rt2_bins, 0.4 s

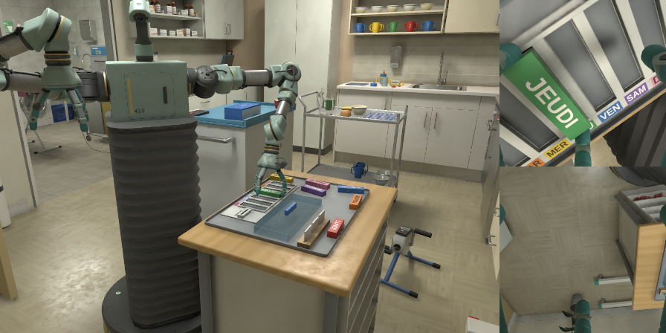R 374 -253 392, 0 0 -100, 0 100 0, 142, tips 0 -82 147, 71 41 147, -71 41 147. L 231 396 41, 22 -25 -94, 59 -73 33, 117, tips 0 66 147, 59 -33 146, -57 -33 147. Base. Camera 1453 -160 584, -88 35 -31, 37 93 0

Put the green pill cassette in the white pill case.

0 128 128 128 128 128 128 0 128 128 128 128 128 128 128 128 128 128 128 128 128 128 128 39 128 134 128 134 124 129 120 123 129 128 128 128
